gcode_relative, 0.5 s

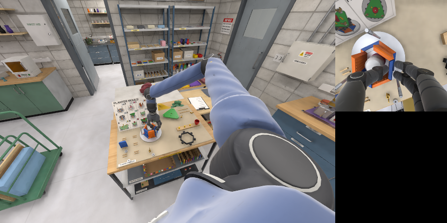R 709 -427 969, -2 -1 -100, -79 -62 2, 12, tips 0 -18 177, 15 17 178, -15 16 179. Base. Camera 121 -65 1751, 57 -50 -65, -66 -75 0

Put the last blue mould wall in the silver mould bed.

G91 G1 X1.8 Y10.6 Z49.3 A0.1 B-0.1 C-1.0 S13.2
